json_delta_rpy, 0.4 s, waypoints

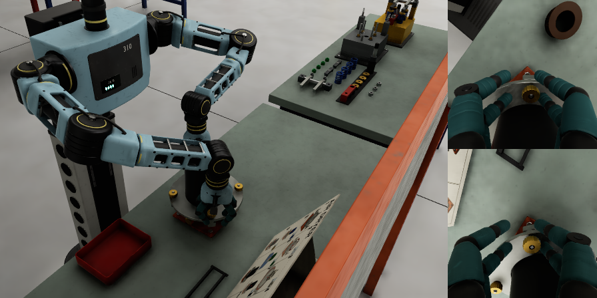R 529 -80 106, -3 4 -100, -87 -50 0, 31, tips 18 -23 131, 19 23 131, -19 32 132, -19 -23 131. L 352 69 107, 4 -3 -100, 71 70 0, 30, tips 19 23 131, 19 -23 131, -19 -23 131, -19 31 133. Base. Camera 971 -743 953, -43 67 -61, 83 56 3

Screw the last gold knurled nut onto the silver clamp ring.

{"right": {"position": {"x": -20.1, "y": -18.5, "z": -0.7}, "rotation": {"roll": 0.1, "pitch": -0.2, "yaw": -0.3}, "index": {"index_x": 0.0, "index_y": -0.1, "index_z": 0.1}, "middle": {"middle_x": 0.0, "middle_y": -9.5, "middle_z": -0.9}, "ring": {"ring_x": 0.0, "ring_y": -0.5, "ring_z": -0.1}}, "left": {"position": {"x": 16.3, "y": 25.0, "z": 0.1}, "rotation": {"roll": -0.4, "pitch": -0.1, "yaw": -0.3}, "thumb": {"thumb_x": 0.0, "thumb_y": 0.3, "thumb_z": 0.0}, "index": {"index_x": 0.0, "index_y": 0.1, "index_z": 0.1}, "middle": {"middle_x": 0.0, "middle_y": -0.4, "middle_z": -0.1}, "ring": {"ring_x": 0.0, "ring_y": -8.3, "ring_z": -1.0}}, "base": {"forward": 0.1, "left": 0.0, "turn_left": 0.0}}
